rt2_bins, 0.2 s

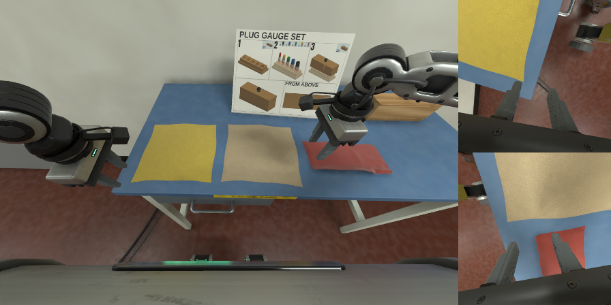R 371 -246 984, 0 0 -100, 100 2 0, 50. L 289 275 981, 11 0 -99, -99 -2 -11, 40. Base. Head 0 54. Camera 113 0 1318, 58 0 -81, 0 -100 0

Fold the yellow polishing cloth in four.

0 129 129 128 128 128 128 138 128 128 128 128 128 128 162 130 128 124 128 128
